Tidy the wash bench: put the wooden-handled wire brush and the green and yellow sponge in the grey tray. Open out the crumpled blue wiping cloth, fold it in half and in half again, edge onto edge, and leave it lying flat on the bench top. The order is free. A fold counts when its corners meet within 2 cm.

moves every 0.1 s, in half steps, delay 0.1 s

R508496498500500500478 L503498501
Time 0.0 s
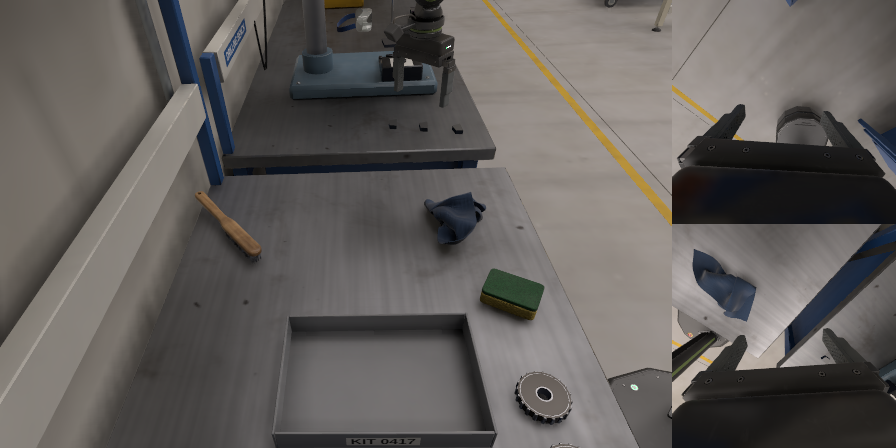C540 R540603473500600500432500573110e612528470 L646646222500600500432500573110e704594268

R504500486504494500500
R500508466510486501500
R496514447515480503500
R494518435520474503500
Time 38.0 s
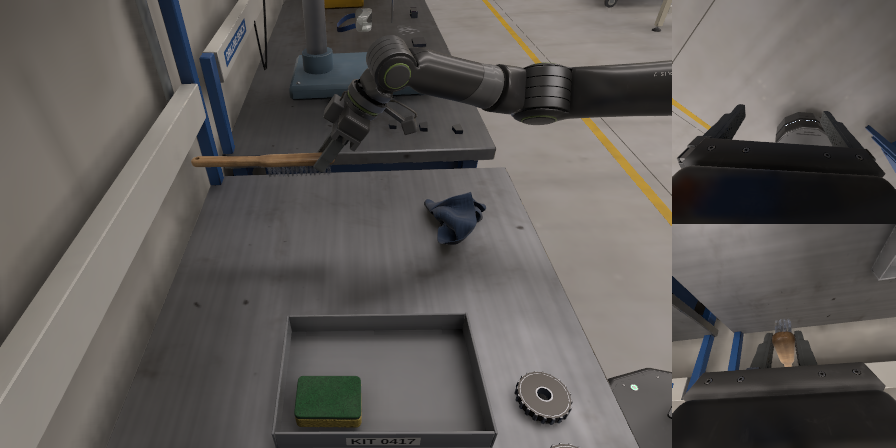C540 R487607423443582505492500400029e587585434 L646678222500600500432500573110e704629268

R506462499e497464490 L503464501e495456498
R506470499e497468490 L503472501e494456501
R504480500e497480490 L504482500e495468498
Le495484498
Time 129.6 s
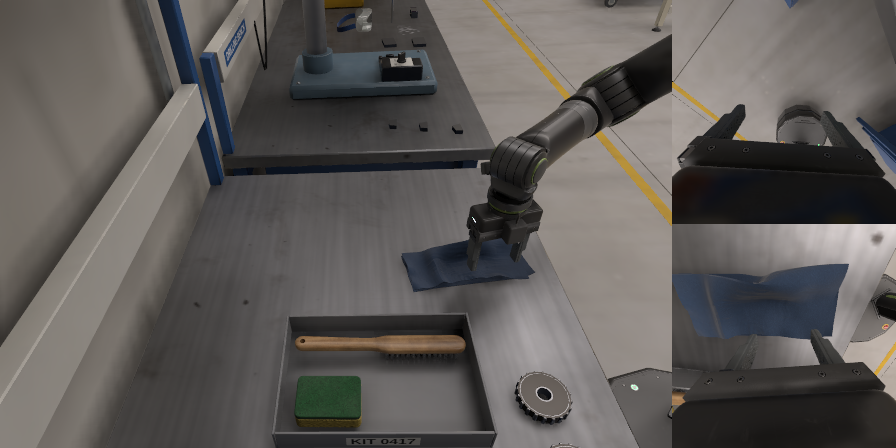C540 R565649394500600500597500523075e622591441 L647637222500600500432500573110e704586268

hold
hold
hold
R508508498499492498491
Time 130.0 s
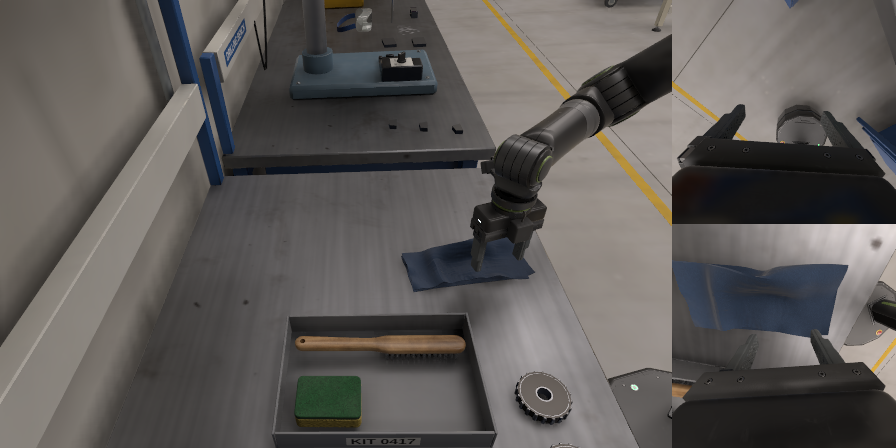C540 R566648393500600500596500528075e622591441 L646637222500600500432500573110e704586268

R511520496501484497500
R514524497501484497500
R511524496501486497500
R509524500
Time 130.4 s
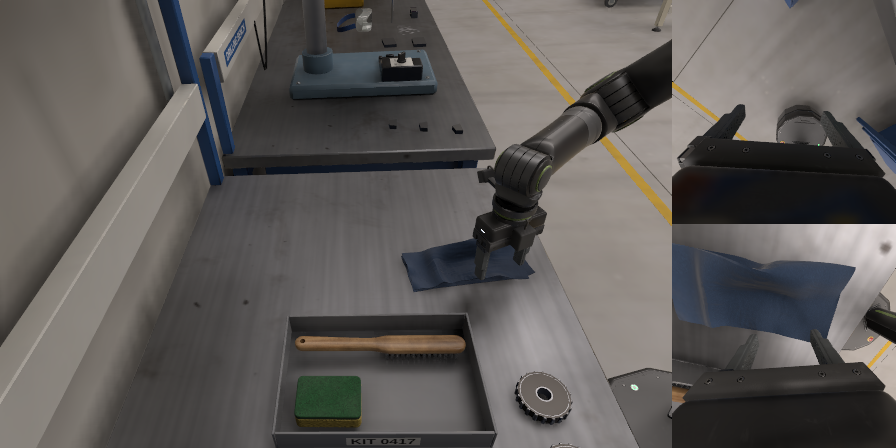C540 R568653392502600501593498537068e624593439 L646637222500600500432500573110e704586268

R506522499
R503520501
R502516499
R503508501
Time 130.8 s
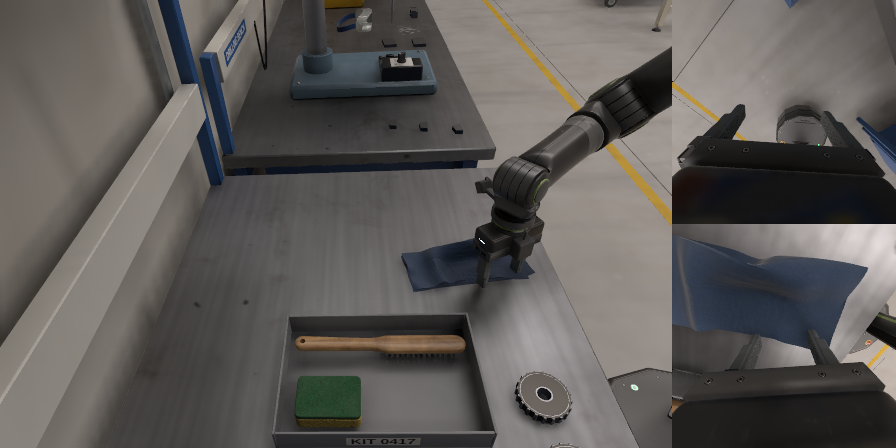C540 R568657392502600501592498539066e625596437 L646637222500600500432500573110e704586268

R505508502500500500500
hold
hold
hold
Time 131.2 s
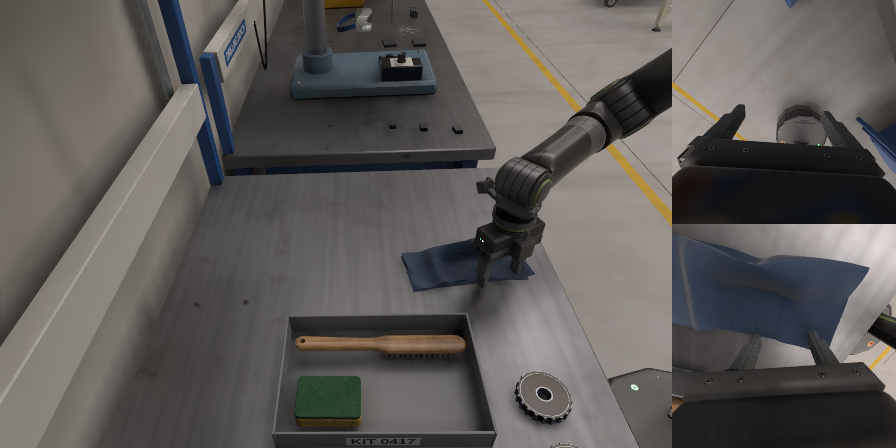C540 R568657392501600501592499539066e626596436 L647637222500600500432500573110e704585268

R505506502499498498505
R506506503499496498510
R510506506501496497500
R511506508501496497516
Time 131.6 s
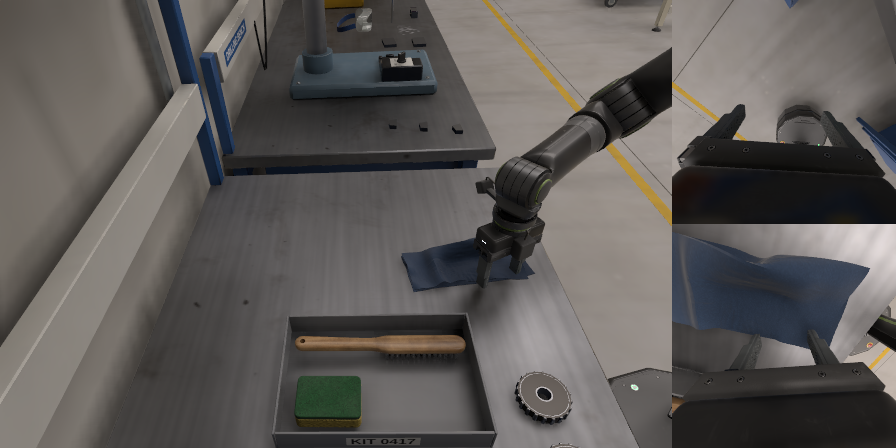C540 R568657392501600501591499541067e626596437 L647637222500600500432500573110e704585268

R513506507501496497500
R513506507501496497520
R511506508499496498500
R511506508499496498523
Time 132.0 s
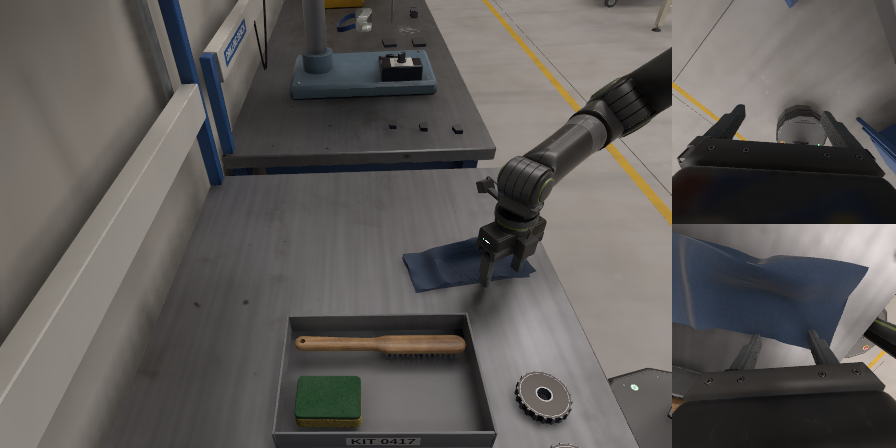C540 R569657393501600501590499544067e626596438 L647637222500600500432500573110e704586268

hold
R506506503
R504506503501500497500
hold
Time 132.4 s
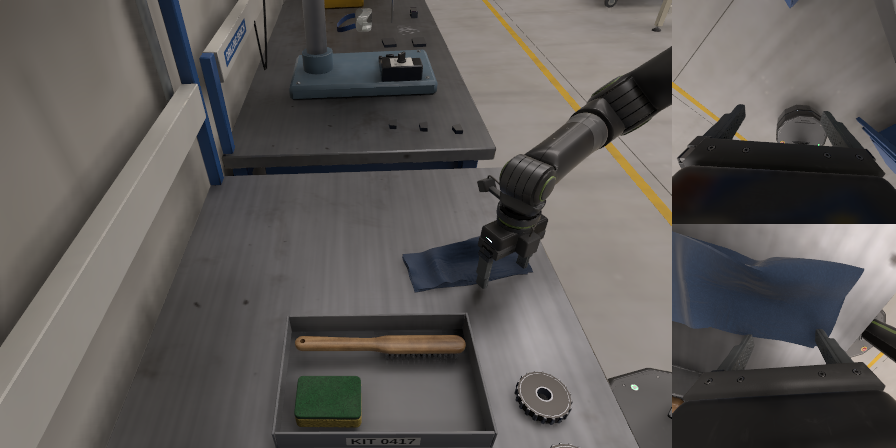C540 R570657394501600501589499546089e627596439 L647637222500600500432500573110e704586268

hold
R505486504
R506468506501502497490
R507460510500508500460
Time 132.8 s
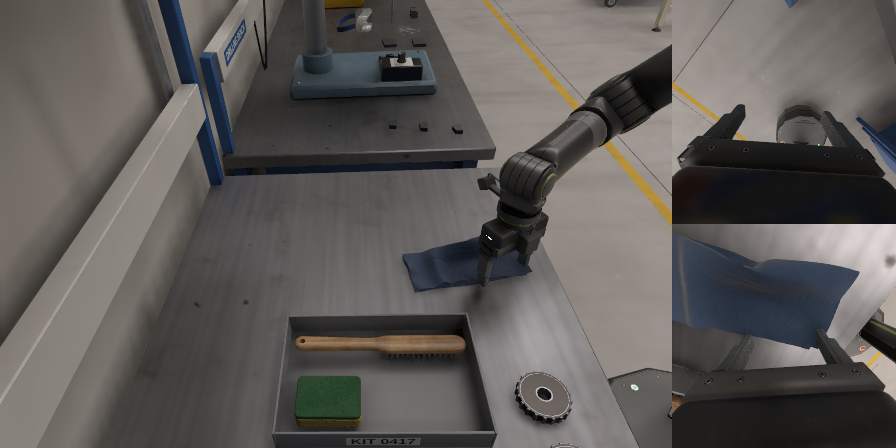C540 R571655394501600501589498545090e627595440 L646637222500600500432500573110e704586268

R517462518499516503460
R522464529498522505460
R525468534498526505468
R526480536497526504500
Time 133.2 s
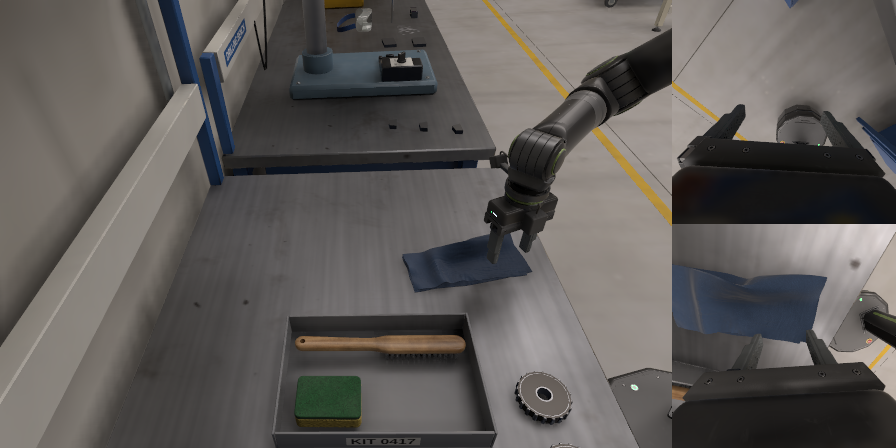C540 R574648399499600500594501533055e627590448 L646637222500600500432500573110e704586268

R525492537497524504500
R522500531499520503500
R521502525499516503500
R513500516
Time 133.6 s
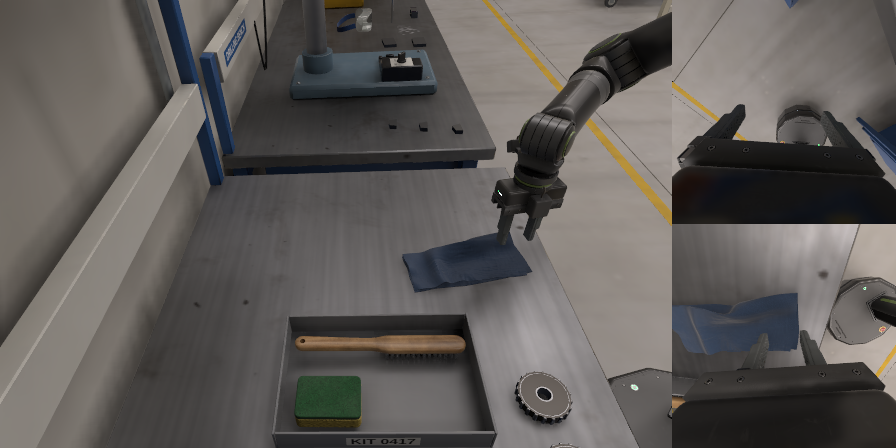C540 R578646406496600499599504516045e631584459 L646637223500600500432500573110e704586268

hold
R502498499500500500500
hold
hold
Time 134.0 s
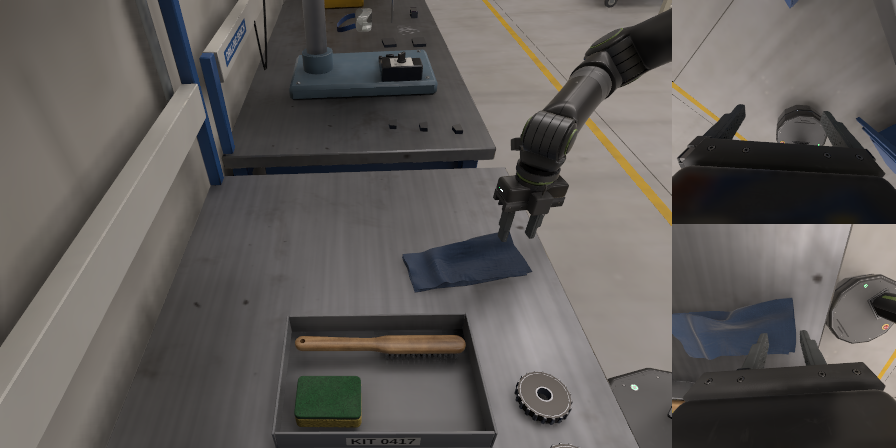C540 R579646408496600499599504514045e632582461 L646637222500600500432500573110e704585268

hold
R502520499501498497505
R499538498502496495500
R497540499
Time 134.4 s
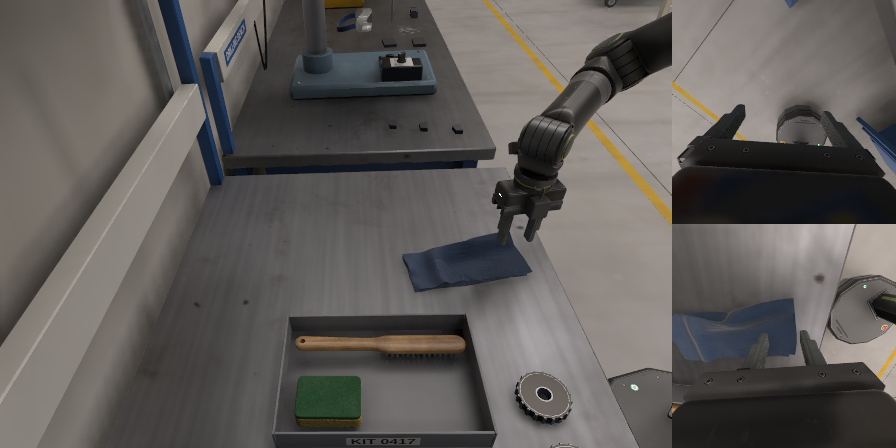C540 R579650408497600500599503515045e632584460 L647637223500600500432500573110e704585268

R497534499501498497500
R502528499
R502520499
R503510501
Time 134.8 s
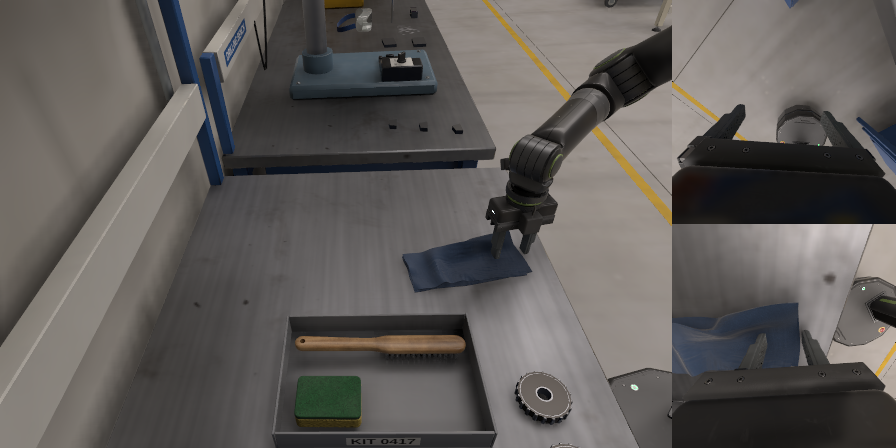C540 R578657407500600500599500516050e633589454 L646637222500600500432500573110e704586268

hold
R505502502
R510502501
R513502502
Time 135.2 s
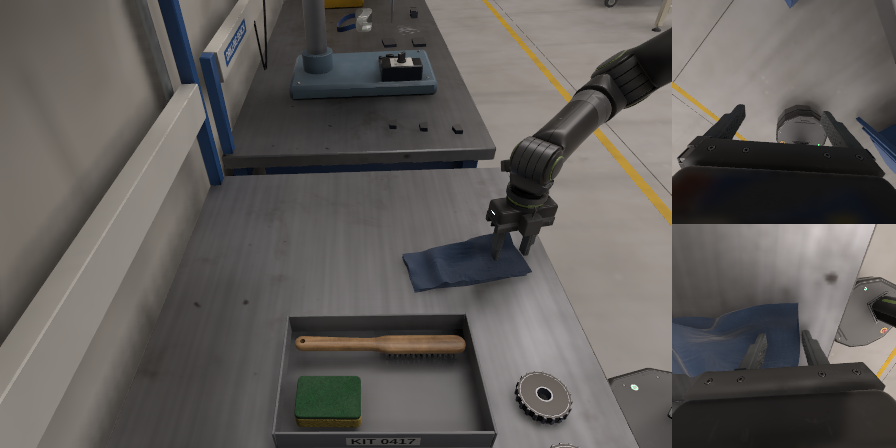C540 R578658407499600500599501517050e634590454 L647637222500600500432500573110e704585268

R514502504
R511504503499500503500
R508506502498500505500
hold
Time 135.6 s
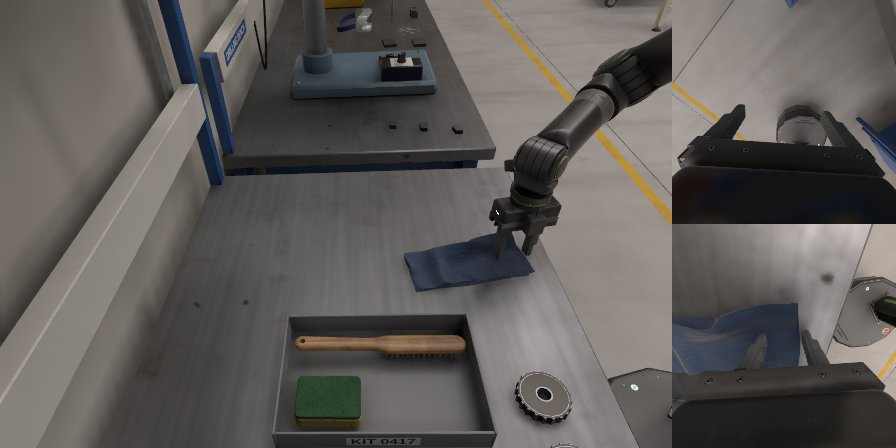C540 R579658407496600499599504517050e635590455 L646637222500600500432500573110e704585268

R504506503500500500492
R501506502
R498506501501500502490
R493506499
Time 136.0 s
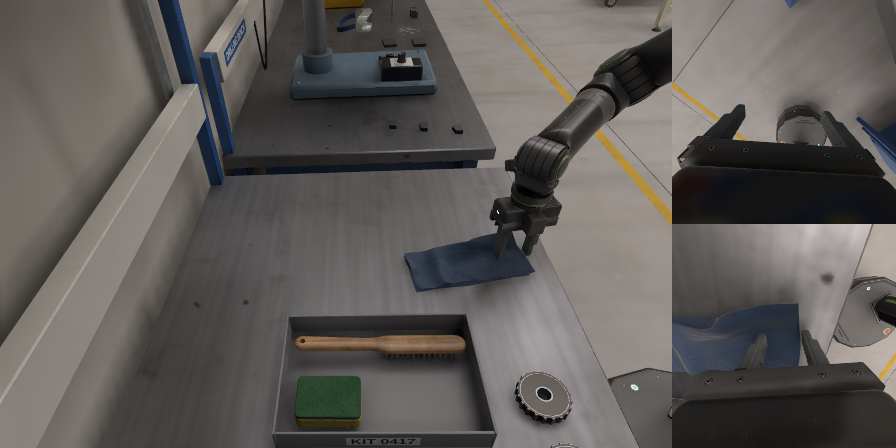C540 R579658407497600499599504517050e636590455 L647637222500600500432500573110e704585268

R490506499
R488504500499500503490
R487504500498502505490
R489504501500502504490
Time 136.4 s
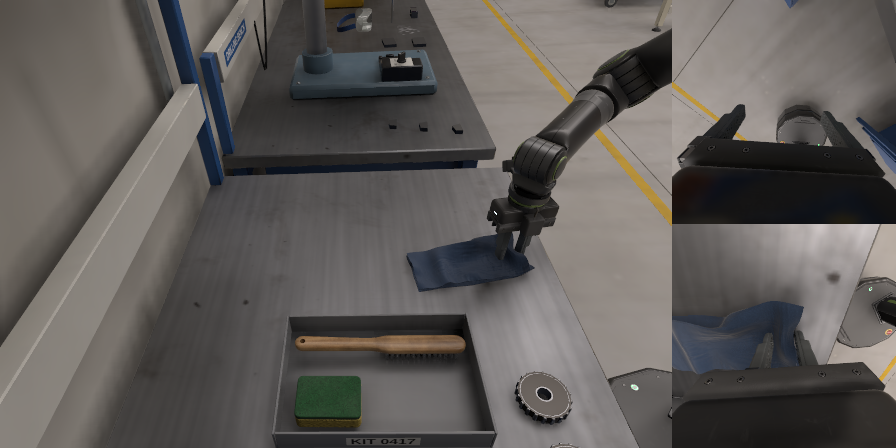C540 R577658407495600499598505517030e635590454 L647637222500600500432500573110e704585268

R488504500500500504490
R491504500499500503490
R490504499500500504490
R496504500500500504494
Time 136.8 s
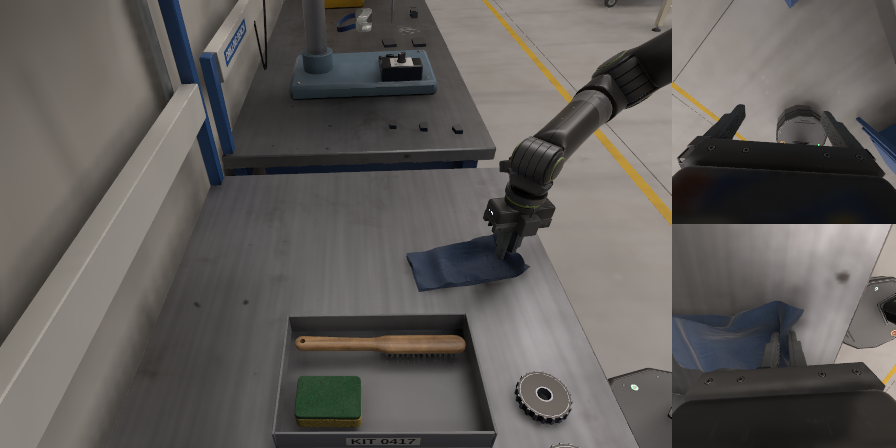C540 R575658407493600499598507517011e634590454 L647637222500600500432500573110e704585268

R497504499498500505494
R498504501499502503494
hold
hold
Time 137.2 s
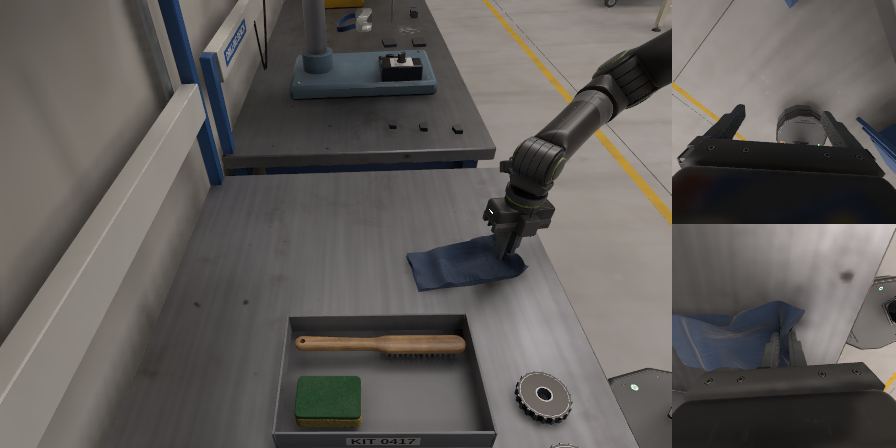C540 R574658406491600499598509517009e634590454 L647637222500600500432500573110e704585268

hold
hold
hold
hold
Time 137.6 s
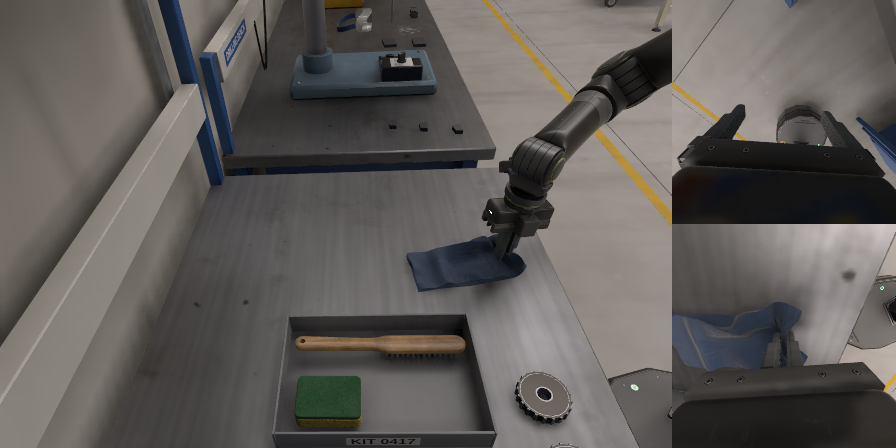C540 R574658406491600499598510516006e634590454 L647637222500600500432500573110e704585268

R504504503500500500500
hold
hold
hold
